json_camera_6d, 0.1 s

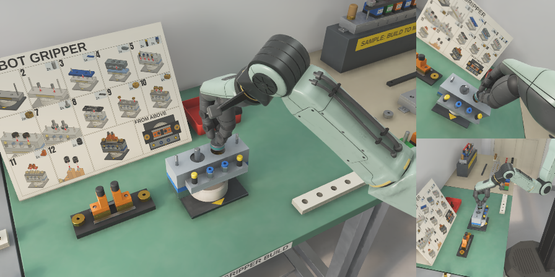R 21 -11 799, -2 71 70, -47 -63 62, 2, tips 19 44 148, 31 65 150, 8 64 149, -14 51 69. Camera 1524, -1 -75 -66
{"arm": {"position": [0.021, -0.011, 0.799], "rotation": [-0.883, 0.316, -0.348, -0.470, -0.628, 0.621], "gripper": 0.002, "thumb": [0.019, 0.044, 0.148], "index": [0.031, 0.065, 0.150], "middle": [0.008, 0.064, 0.149], "ring": [-0.014, 0.051, 0.069]}}

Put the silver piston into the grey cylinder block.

{"arm": {"position": [0.021, -0.011, 0.800], "rotation": [-0.882, 0.314, -0.350, -0.470, -0.629, 0.619], "gripper": 0.000, "thumb": [0.020, 0.049, 0.146], "index": [0.030, 0.061, 0.149], "middle": [0.008, 0.063, 0.148], "ring": [-0.013, 0.050, 0.070]}}
